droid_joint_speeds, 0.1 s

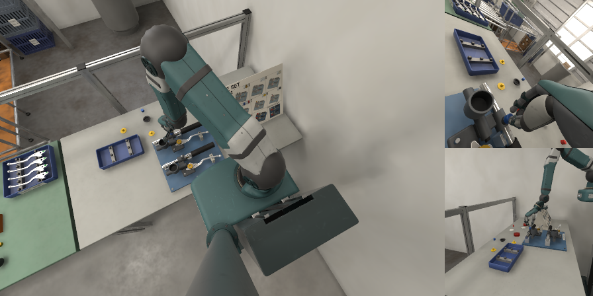R joints -25 51 121 -29 0, 495 216 121, -1 0 -100, 91 42 -1, 5, tips 15 37 125, 24 56 126, 6 58 126. Torso joints 857. Base. Head -25 68. Camera -8 149 934, 34 -16 -93, -42 -91 0

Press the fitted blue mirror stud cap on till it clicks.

[0.00, 0.00, 0.00, 0.00, 0.00, 1.00, 0.000, 0.021, 0.000, 0.000, -0.011, 0.000, 0.000, -0.016, 0.000, 0.000, 0.000, 0.000, 0.00, 0.00, 0.00]
